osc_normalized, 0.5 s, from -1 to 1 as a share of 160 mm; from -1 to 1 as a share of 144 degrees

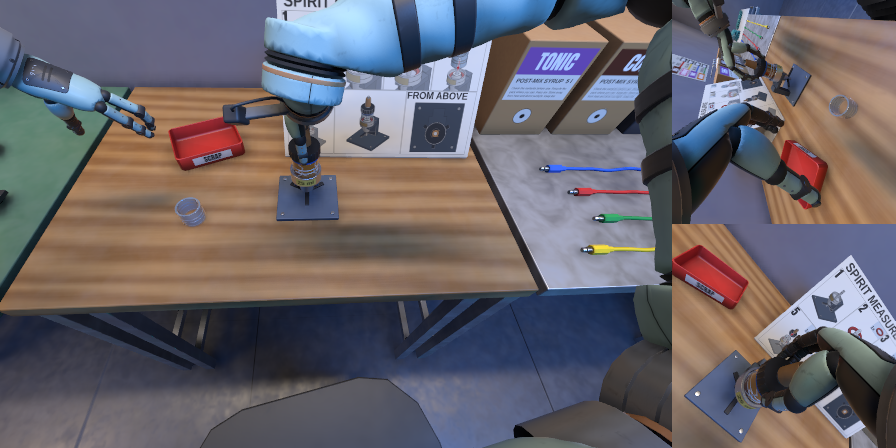R 515 -64 145, 0 0 -100, 99 -15 0, 43, tips 10 11 104, 19 66 105, 3 68 105. L 585 210 164, 33 -2 -94, 16 99 3, 81, tips 13 10 103, 18 -89 104, 3 -90 105. Base. Camera 150 -18 453, 55 -17 -82, -24 -97 4

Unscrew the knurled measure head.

[-0.004, -0.008, 0.001, -0.001, -0.003, 0.273, 0.29, 0.011, 0.002, -0.002, -0.002, 0.006, 0.005, 0.007, -0.007, -0.006, -0.002, -0.004, 0.002, 0.000, 0.000, 0.000, -1.00, 0.000, 0.000, 0.000, 0.000, 0.000, 0.000, 0.000, 0.000, 0.000, 0.000, 0.000, 0.000]
